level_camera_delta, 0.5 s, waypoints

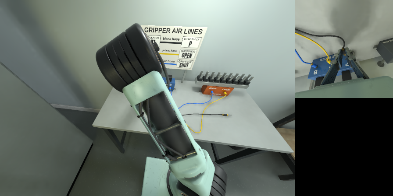R 32 542 587, 4 87 48, -99 -3 14, 14. Base. Camera 607, 0 74 67, 100 0 0

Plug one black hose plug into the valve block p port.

R506499515500500500487 B500500500
